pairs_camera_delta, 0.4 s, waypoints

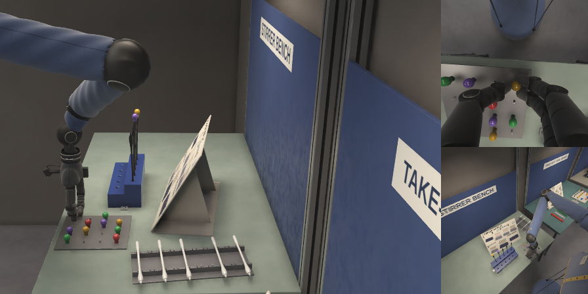R -463 207 1811, -3 94 34, -8 -34 94, 8, tips 0 -16 176, 15 14 178, -15 14 178. Base. Camera 866, 3 -94 -34

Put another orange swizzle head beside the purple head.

position x=+34 y=-143 z=-5 grip=-8 thumb thumb_x=+0 thumb_y=+3 thumb_z=-1 index index_x=+0 index_y=-2 index_z=-1 middle middle_x=+0 middle_y=-2 middle_z=-1 | base forward=+0 left=+0 turn_left=+0.0
